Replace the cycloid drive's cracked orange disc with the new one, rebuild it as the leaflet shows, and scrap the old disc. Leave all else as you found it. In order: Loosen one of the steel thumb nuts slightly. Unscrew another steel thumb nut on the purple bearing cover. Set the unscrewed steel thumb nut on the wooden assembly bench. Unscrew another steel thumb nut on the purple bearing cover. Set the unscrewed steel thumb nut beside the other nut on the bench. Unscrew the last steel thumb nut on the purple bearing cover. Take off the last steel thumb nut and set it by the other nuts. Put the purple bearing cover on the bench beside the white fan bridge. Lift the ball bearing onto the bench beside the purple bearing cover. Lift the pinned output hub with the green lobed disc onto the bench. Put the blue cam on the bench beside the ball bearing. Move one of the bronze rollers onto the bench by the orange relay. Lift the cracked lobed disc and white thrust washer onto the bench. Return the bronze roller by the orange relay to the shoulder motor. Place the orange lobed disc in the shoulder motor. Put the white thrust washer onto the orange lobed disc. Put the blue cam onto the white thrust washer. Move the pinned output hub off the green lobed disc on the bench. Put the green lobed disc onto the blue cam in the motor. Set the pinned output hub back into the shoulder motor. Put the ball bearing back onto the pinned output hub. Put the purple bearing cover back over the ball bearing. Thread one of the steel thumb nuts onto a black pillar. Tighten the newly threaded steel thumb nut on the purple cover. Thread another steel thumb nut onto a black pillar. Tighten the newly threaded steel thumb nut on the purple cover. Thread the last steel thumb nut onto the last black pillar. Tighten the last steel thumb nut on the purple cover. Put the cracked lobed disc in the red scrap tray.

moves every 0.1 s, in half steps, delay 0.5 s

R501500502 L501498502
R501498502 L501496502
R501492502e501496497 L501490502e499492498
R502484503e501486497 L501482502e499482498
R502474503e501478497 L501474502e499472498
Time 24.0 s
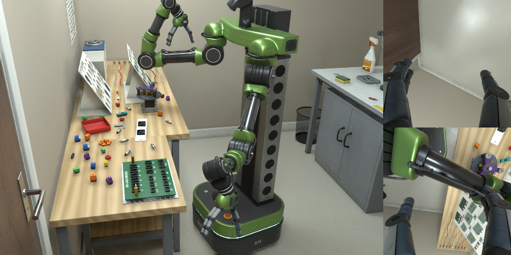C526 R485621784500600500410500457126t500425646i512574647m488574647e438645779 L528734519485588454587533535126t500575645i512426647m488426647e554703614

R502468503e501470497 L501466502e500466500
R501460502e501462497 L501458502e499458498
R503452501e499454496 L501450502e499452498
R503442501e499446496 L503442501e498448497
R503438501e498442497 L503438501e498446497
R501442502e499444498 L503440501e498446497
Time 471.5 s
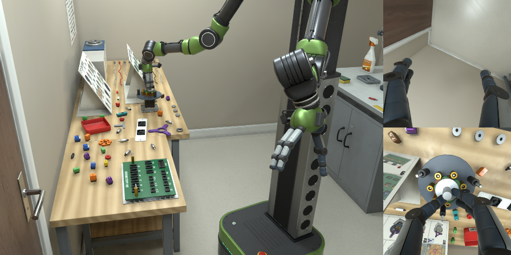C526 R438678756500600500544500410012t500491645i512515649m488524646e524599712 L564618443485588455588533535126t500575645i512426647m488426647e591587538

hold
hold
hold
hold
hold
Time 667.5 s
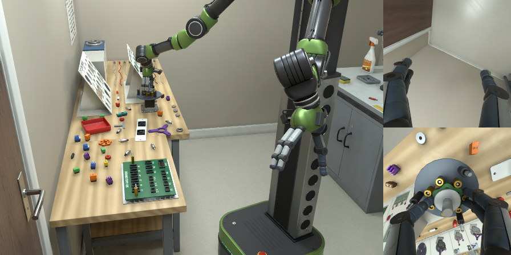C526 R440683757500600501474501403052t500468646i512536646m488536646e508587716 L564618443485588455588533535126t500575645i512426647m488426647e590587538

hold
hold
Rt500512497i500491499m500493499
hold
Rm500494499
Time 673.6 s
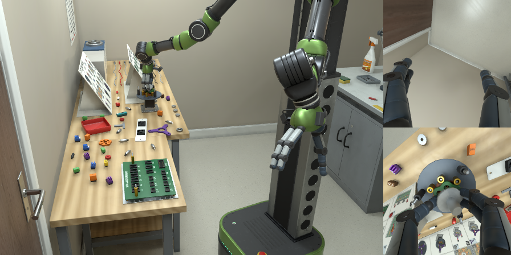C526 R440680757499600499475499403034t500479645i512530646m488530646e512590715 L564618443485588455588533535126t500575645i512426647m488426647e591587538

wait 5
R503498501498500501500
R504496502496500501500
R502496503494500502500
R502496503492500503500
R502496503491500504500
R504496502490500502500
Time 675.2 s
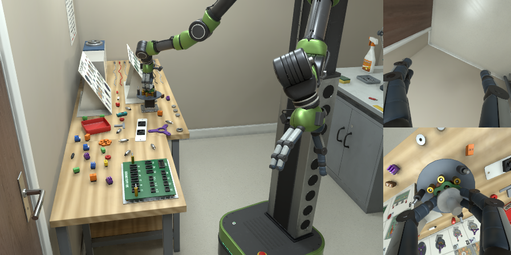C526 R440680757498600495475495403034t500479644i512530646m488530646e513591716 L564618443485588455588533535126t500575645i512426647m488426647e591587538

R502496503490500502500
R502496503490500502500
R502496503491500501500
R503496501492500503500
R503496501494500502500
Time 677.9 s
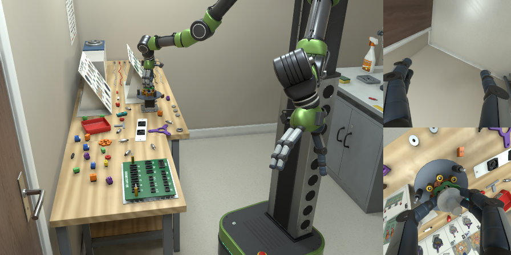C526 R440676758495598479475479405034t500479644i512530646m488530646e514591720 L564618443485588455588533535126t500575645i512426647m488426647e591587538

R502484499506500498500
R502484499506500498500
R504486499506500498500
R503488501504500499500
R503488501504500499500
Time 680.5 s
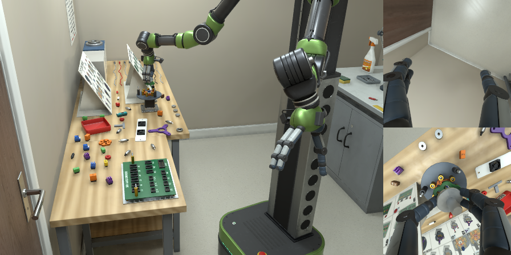C526 R442669757498599490475490404034t500479644i512530646m488530646e518595715 L564618443485588455588533535126t500575645i512426647m488426647e591587538

R535500481503500498500
R538500478
R537500477
R537500477503500501500
R538502478
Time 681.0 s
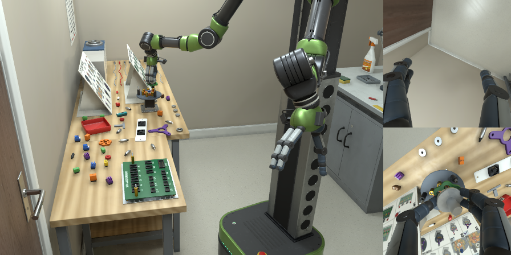C526 R447669753497600492475491404034t500479644i512530646m488530646e523599712 L564618443485588455588533535126t500575645i512426647m488426647e591587538

R537502479504500499500
R535504481
R532506480503500498500
R534510482
R534512482502500499500
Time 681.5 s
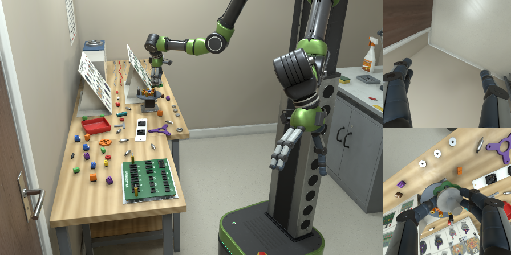C526 R454669748498600494475494403034t500479644i512530646m488530646e532604708 L564618443485588455588533535126t500575645i512426647m488426647e591587538

R534514482502500499500
R534516482504500499500
R531518481
R529520482504500499500
R530522484
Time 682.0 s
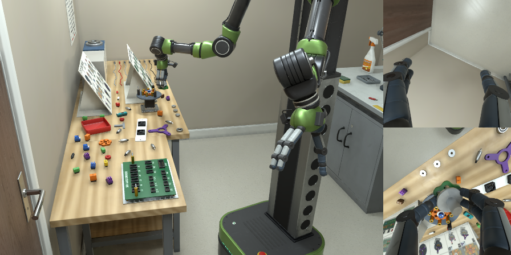C526 R462671744499600497475496403034t500479644i512530646m488530646e540607705 L564618443485588455588533535126t500575645i512426647m488426647e591587538

R529524485502500499500
R530526484502500499500
R527526483504500499500
R530528484
R530526487504500499500
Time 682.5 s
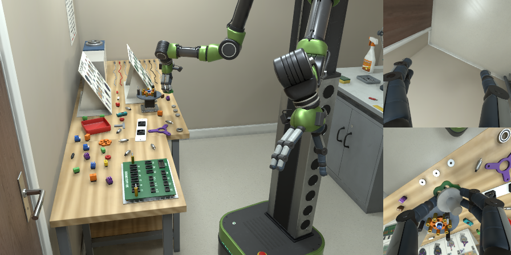C526 R469675739499600500474499403034t500479644i512530646m488530646e547609702 L564618443485588455588533535126t500575645i512426647m488426647e591587538

R530526487
R527528486502500499500
R525530487502500499500
R524532488504500499500
R519532492
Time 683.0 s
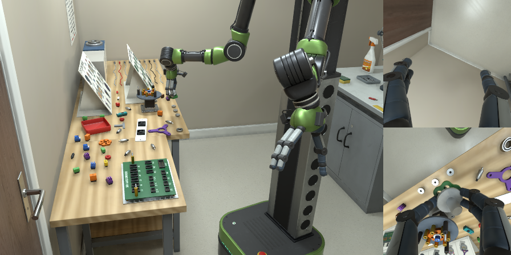C526 R475681735500600502474502403034t500479644i512530646m488530646e553610699 L564618443485588455588533535126t500575645i512426647m488426647e591587538

R514532495
R510534498
R508534497
R503532498
R502528499
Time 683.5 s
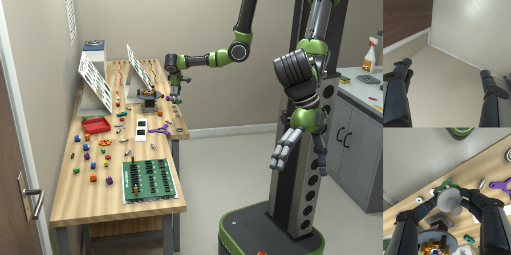C526 R480688732501600505475505403034t500479644i512530646m488530646e558611698 L564618443485588455588533535126t500575645i512426647m488426647e591587538

R500526500
R501524502
R501520502
R502516503
R501510502
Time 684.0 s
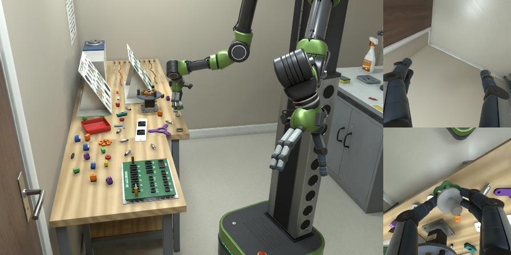C526 R482695731501600505475505403034t500479644i512530646m488530646e557611698 L564618443485588455588533535126t500575645i512426647m488426647e591587538

R501506502
R501502502
hold
hold
hold
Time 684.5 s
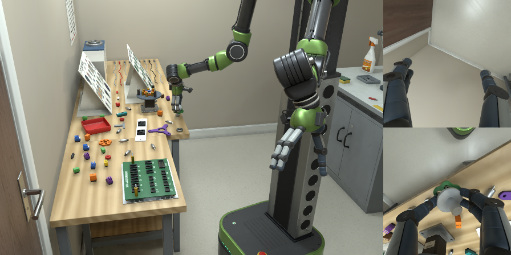C526 R482700731501600505475505403034t500479644i512530646m488530646e555611698 L564618443485588455588533535126t500575645i512426647m488426647e591587538

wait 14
R501500502
hold
R500502500
R498504501
R498504501
R498504501
R497504499
R497504499
R500506500
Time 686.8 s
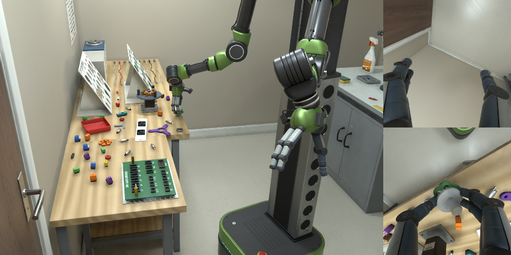C526 R482701731501600505475505403034t500479644i512530646m488530646e555611698 L564618443485588455588533535126t500575645i512426647m488426647e591587538

R501506502
hold
hold
R501500502
hold
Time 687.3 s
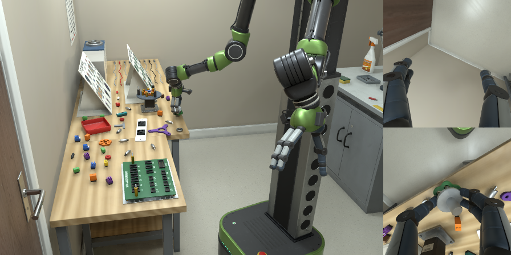C526 R481702731501600505475505403034t500479644i512530646m488530646e553610698 L564618443485588455588533535126t500575645i512426647m488426647e591587538

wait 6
R501500502
R501502502
hold
R502504503
R502504503
hold
hold
R501500502
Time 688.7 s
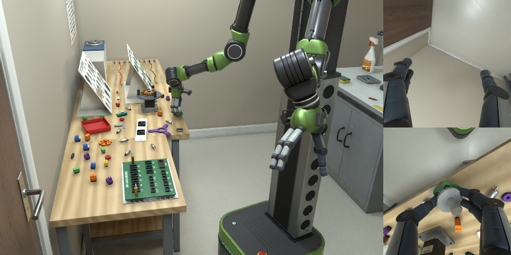C526 R481703731501600505475505403034t500479644i512530646m488530646e553610699 L564618443485588455588533535126t500575645i512426647m488426647e591587538

hold
hold
hold
hold
R499502503
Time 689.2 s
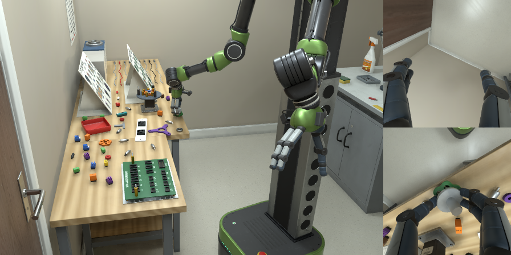C526 R481704731501600505475505403034t500479644i512530646m488530646e552610699 L564618443485588455588533535126t500575645i512426647m488426647e591587538

hold
hold
hold
hold
hold
hold
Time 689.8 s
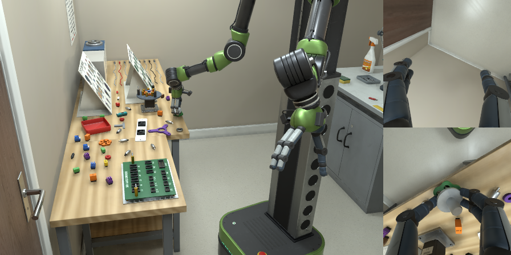C526 R481704731501600505475505403034t500480644i512530646m488530646e552610699 L564618443485588455588533535126t500575645i512426647m488426647e591587538

hold
hold
Rt500508497i500491498
R501500504t500501499i500495499m500496499
Rt500492501i500499500m500499500
Rt500488501i500502500m500501500
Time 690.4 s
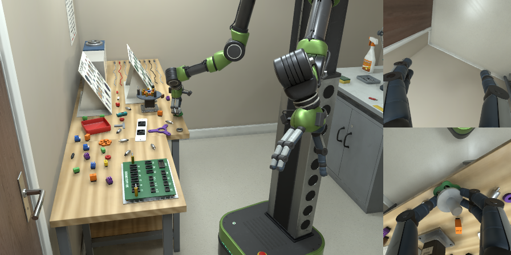C526 R481704731501600505475505403034t500480644i512530646m488530646e552610699 L564618443485588455588533535126t500575645i512426647m488426647e591587538

R501500502t500488501
Rt500490501
hold
Rt500499500
Rt500502499
hold
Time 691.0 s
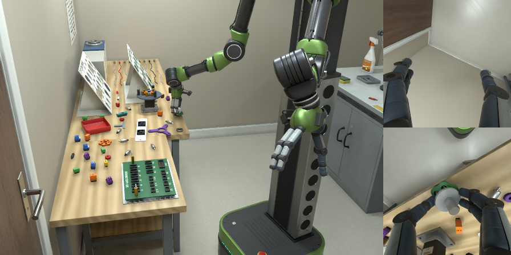C526 R481704731501600505475505403042t500471645i512530646m488530646e552610699 L564618443485588455588533535126t500575645i512426647m488426647e591587538

Rt500502500
hold
hold
hold
Rt500497500i500504500m500504500
Rt500491500i500510500m500510500
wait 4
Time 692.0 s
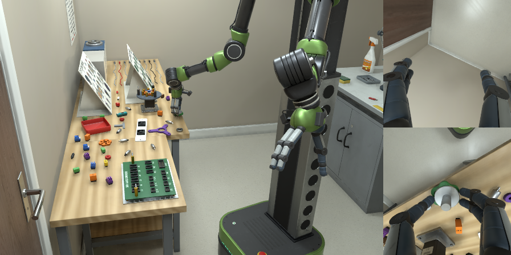C526 R481704731501600505475505403047t500467645i512531646m488531646e552610699 L564618443485588455588533535126t500575645i512426647m488426647e591587538

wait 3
R501496502
R501494502
R501490502
R504486502497500499500
R504480502496500501500
R503474505496500501500
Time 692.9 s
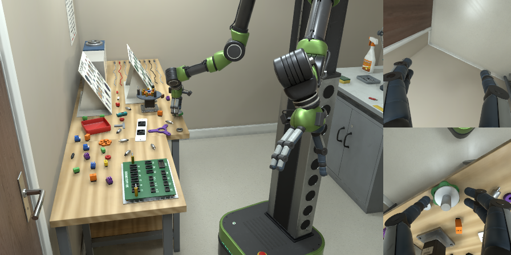C526 R481704731501600505475505403065t500458645i512541646m488540646e552610699 L564618443485588455588533535126t500575645i512426647m488426647e591587538

R503472505496500501500
R501472504496500501500
R502476503496500501500
R502478503
R502484503498500501500
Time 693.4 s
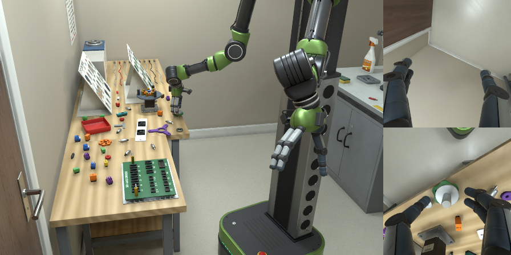C526 R481702731501600504475504403065t500458645i512541646m488540646e554610699 L564618443485588455588533535126t500575645i512426647m488426647e591587538

R502488503498500501500
hold
hold
hold
hold
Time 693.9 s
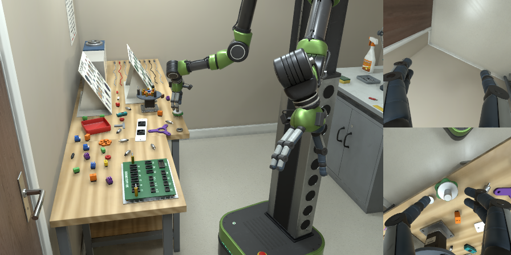C526 R482696732500600501475501403065t500458645i512541646m488540646e557611698 L564618443485588455588533535126t500575645i512426647m488426647e591587538

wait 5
Rt500496501i500503501m500504501
Rt500486503i500513503m500514503
Rt500475502i500521502m500522502
Rt500475500i500523500m500523500
Rt500481497i500521497m500521497
Ri500513498m500513498
hold
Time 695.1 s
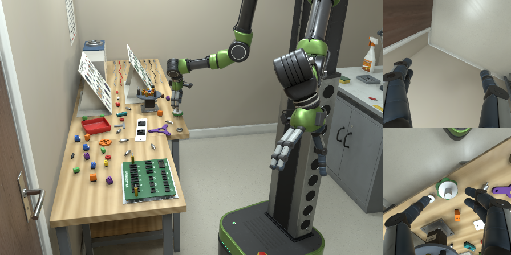C526 R482695732500600500475500403070t500456646i512543647m488543647e558611698 L564618443485588455588533535126t500575645i512426647m488426647e591587538

hold
R499494503t500502500i500497500m500497500
R497488502t500511500i500489500m500489500
R495480506t500512500i500489500m500489500
R491472508t500511499i500489499m500490499
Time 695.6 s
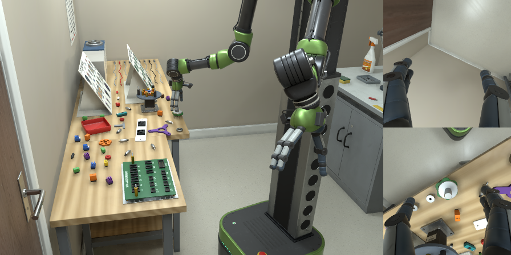C526 R482695732500600500475500403126t500426646i512573647m488574647e558611698 L564618443485588455588533535126t500575645i512426647m488426647e591587538

R488460511t500511499i500489499m500490499
R485450513t500512500i500489500m500489500
R482440513t500513500i500488500m500488500
R479432515t500513496i500487497m500488499
R472432519t500512491i500488493m500488494
R461438525t500514485i500487486m500488489
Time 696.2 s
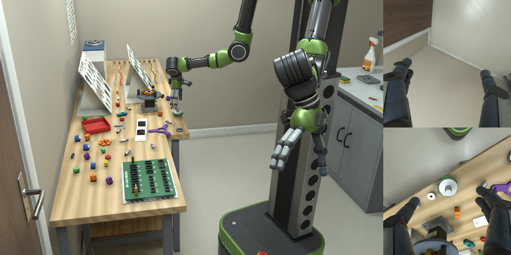C526 R481691732500600500475500403107t500438646i512561647m488562647e557611698 L564618443485588455588533535126t500575645i512426647m488426647e591587538

R446456535t500512488i500488487m500487486
R432474542t500511493i500489492m500489490
R424488545t500510498i500490497m500489495
R418496547t500506499i500494499m500491498
R419498549t500506499i500494499m500494499
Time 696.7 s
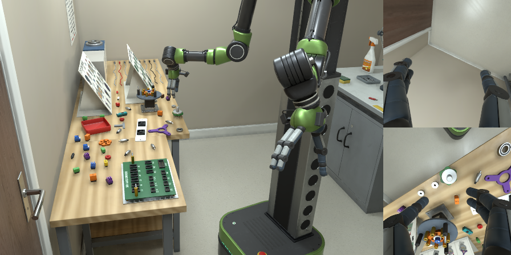C526 R476678735499600501475500403068t500458641i512542643m488543645e555611699 L564618443485588455588533535126t500575645i512426647m488426647e591587538

R419500549t500502499i500499499m500499499
R423498546t500504499i500497499m500498499
R428496543t500501500i500499500m500499500
R440498537t500502499i500498499m500497499
R453504530t500500501i500499500m500498500
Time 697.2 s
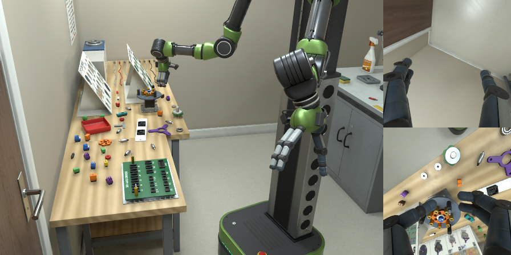C526 R461672744500600500475500403034t500475630i512525631m488525631e540607704 L564618443485588455588533535126t500575645i512426647m488426647e591587538

R469514519
R485522510m500500501
R497522502
R501518502
hold
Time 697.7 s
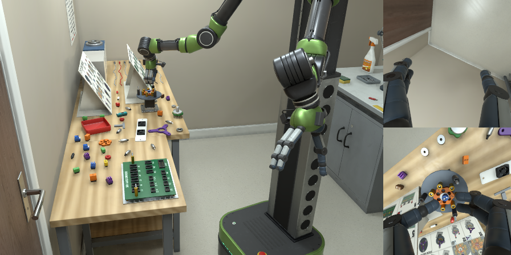C526 R444672754500600500475500403027t500478629i512522630m488522630e520597711 L564618443485588455588533535126t500575645i512426647m488426647e591587538

R503504501
hold
hold
hold
hold
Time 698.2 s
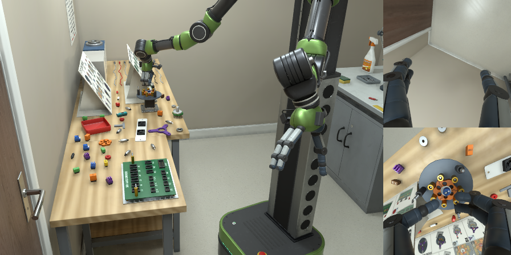C526 R440677756500600500475500403026t500478630i512521630m488521631e513592714 L564618443485588455588533535126t500575645i512426647m488426647e591587538

R504496499
hold
hold
hold
hold
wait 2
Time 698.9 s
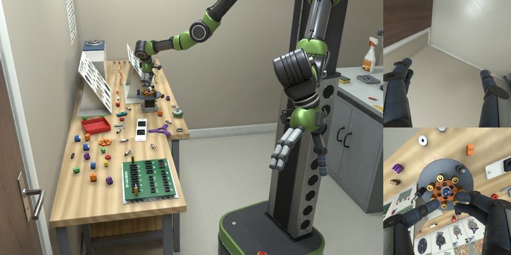C526 R440677756500600500475500403026t500478630i512521630m488521631e513592714 L564618443485588455588533535126t500575645i512426647m488426647e591587538

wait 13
R503502501t500504500i500496501m500496500
R503504501t500503499i500499500m500498499
R504508502t500503500i500498500m500497500
R502512503t500502499m500499499
R503518505t500503498i500497499m500497499
R502520503t500501500i500499500m500499500
R502520503t500502499i500498499m500498499
R502518503t500499501i500499501m500500501
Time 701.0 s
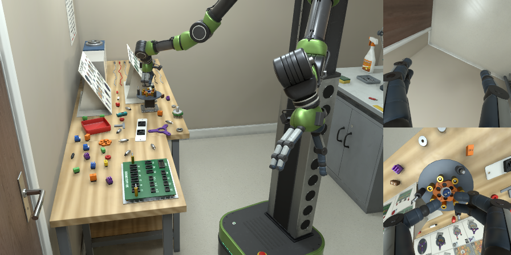C526 R440678756500600500475500403021t500481629i512519630m488519630e513592714 L564618443485588455588533535126t500575645i512426647m488426647e591587538

R504516502
R504514502
R502510503
R504510502
R504506502
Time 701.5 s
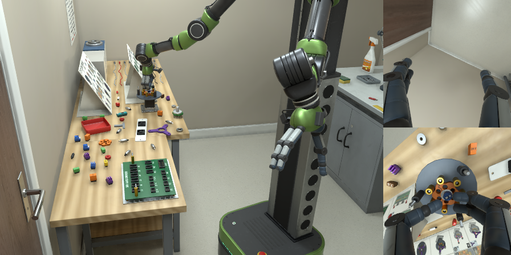C526 R440682757500600500475500403017t500483628i512517630m488517630e511590715 L564618443485588455588533535126t500575645i512426647m488426647e591587538

R503504501
hold
R503500501
hold
hold
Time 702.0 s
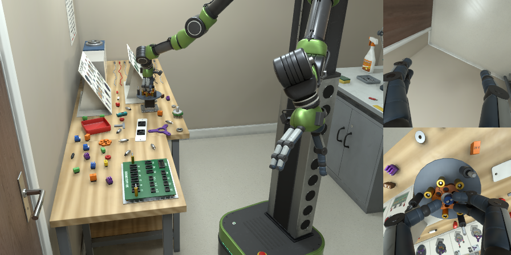C526 R440685757500600500475500403018t500482629i512517631m488517631e508587716 L564618443485588455588533535126t500575645i512426647m488426647e591587538

Rt500499501
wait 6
R504500499
hold
R507498500
R507498500t500500499
R507498500
R506498501
hold
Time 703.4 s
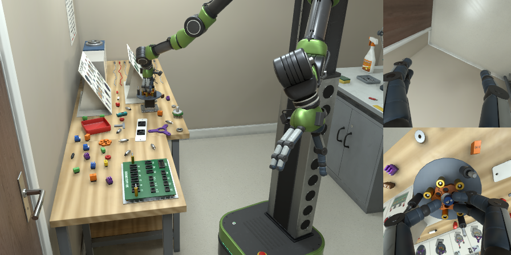C526 R440686757500600501475501403018t500482630i512517631m488517631e507586717 L564618443485588455588533535126t500575645i512426647m488426647e591587538

hold
Rt500499501
hold
hold
hold
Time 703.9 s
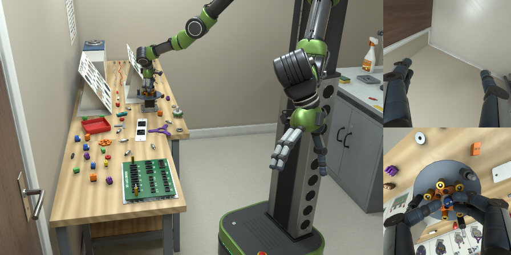C526 R441686757500600501475501403018t500482629i512517631m488517631e508587716 L564618443485588455588533535126t500575645i512426647m488426647e591587538

hold
hold
hold
hold
R501498502
hold
R499498503
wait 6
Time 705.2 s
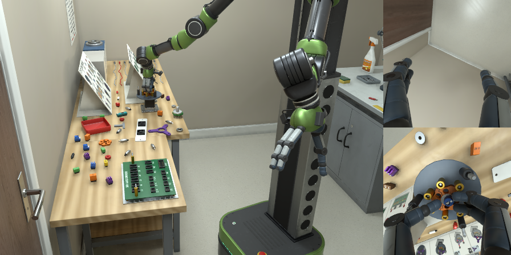C526 R441685757500600501475501403018t500482630i512517631m488517631e508587716 L564618443485588455588533535126t500575645i512426647m488426647e591587538

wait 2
Rt500503500i500496500m500496500
Rt500505500i500495500m500495500
Rt500505500i500495500m500495500
Rt500505500i500494500m500499500
Rt500505500i500495500
Rt500505500i500500499
Rt500502499i500498498m500497499
Rt500502498i500497498m500496498
Rt500500499i500497499m500496499
